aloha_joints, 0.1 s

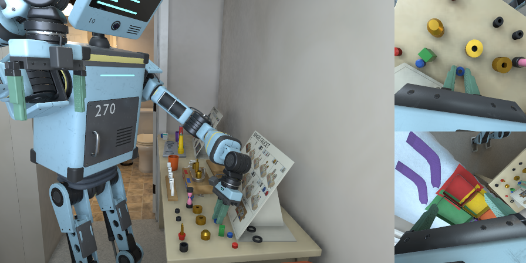R joints 122 77 -84 110 -74 115 -143, 337 -428 1232, 0 0 -100, 0 100 0, 110. L joints 66 8 -70 50 74 -80 87, 500 47 815, -19 -24 -95, -78 63 0, 20. Torso joints 514. Base. Camera 809 -761 1317, -44 87 -22, 89 45 4
[1.144, 0.133, -1.223, 0.866, 1.298, -1.394, 1.521, 0.18, 2.130, 1.346, -1.462, 1.921, -1.287, 2.013, -2.497, 1.00, 0.514, 0.000, 0.000, 0.000]

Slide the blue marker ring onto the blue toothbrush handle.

[1.168, 0.184, -1.253, 0.982, 1.333, -1.416, 1.595, 0.01, 2.129, 1.346, -1.462, 1.922, -1.286, 2.013, -2.496, 1.00, 0.514, 0.000, 0.000, 0.000]
